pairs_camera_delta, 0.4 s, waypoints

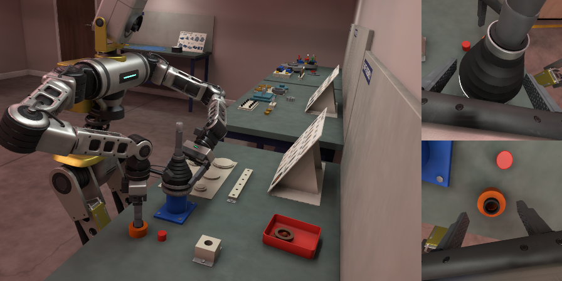R -211 213 998, -7 93 35, 18 36 -92, 80. L -102 113 1099, -58 72 -38, -74 -28 60, 110. Base. Camera 632, 7 -93 -35

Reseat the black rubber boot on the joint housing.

R: position x=+0 y=+0 z=+0 rotation rx=+0.0 ry=-0.1 rz=-0.1 | L: position x=+29 y=-48 z=+12 rotation rx=+0.0 ry=+0.0 rz=+0.0 grip=-46 | base forward=+0 left=+0 turn_left=+0.0
